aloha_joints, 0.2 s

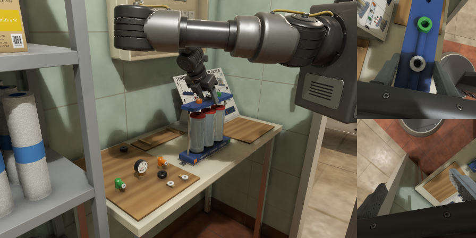R joints 139 24 -85 138 -66 47 -143, 291 -125 423, 0 0 -100, 0 100 0, 110. L joints 107 77 -112 132 -48 2 -95, 432 309 219, 30 -51 -81, -86 -50 0, 57. Torso joints 755. Base. Camera -445 726 481, 89 -30 -34, -31 -95 1
[1.872, 1.337, -1.951, 2.303, -0.831, 0.043, -1.649, 0.52, 2.424, 0.412, -1.476, 2.413, -1.157, 0.817, -2.488, 1.00, 0.755, 0.000, 0.000, 0.000]

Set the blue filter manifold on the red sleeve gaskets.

[1.853, 1.336, -1.957, 2.298, -0.816, 0.031, -1.665, 0.42, 2.424, 0.413, -1.476, 2.414, -1.156, 0.817, -2.487, 1.00, 0.755, 0.000, 0.000, 0.000]
